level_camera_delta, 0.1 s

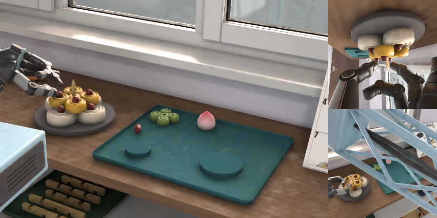R -306 609 1441, 88 47 -5, 10 -9 99, 32, tips 0 -24 176, 30 125 156, 0 31 178, -30 -25 119. Camera 716, 1 42 91, 100 -2 0

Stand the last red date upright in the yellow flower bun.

R500478500500500500501t500500500i500500500m500500500r500500500
